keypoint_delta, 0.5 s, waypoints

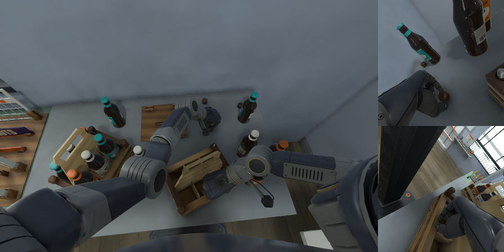R 86 687 123, -5 99 9, -89 0 -45, 0, tips 15 38 124, 16 58 125, 6 44 74, -9 40 67, -21 39 59. L 100 754 423, 0 100 0, -90 0 -44, 12, tips 15 -28 124, 15 -65 125, 7 -44 69, -10 -40 61, -20 -39 55. Base. Head -6 60. Camera 774, 0 87 50, 100 0 0

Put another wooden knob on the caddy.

R502509501504500502496500498t498496501i499502501m500500500l500500500 L501480501510501506488501495t501488497i502511497m500500496r500500497l500499497 B500500500 E500500
